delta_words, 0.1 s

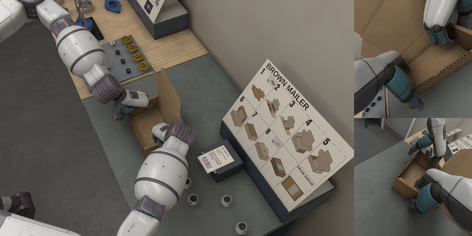R -59 1175 703, 3 100 -2, -45 3 89, 3, tips 23 48 151, 31 72 153, 5 71 153. L -178 1148 857, -18 97 17, -91 -10 -41, 74, tips 21 6 153, 18 -122 154, 7 -55 93. Base. Camera 1201, 0 81 59, 100 0 0

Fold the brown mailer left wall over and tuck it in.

R right 3 down 16 near 7 tipnear 1 close 3t503527488i499482493m502490496 L down 7 away 8 tipnear 4 ccw 2 tipright 5 open 1t500500500i501500501m501501500 B500500500
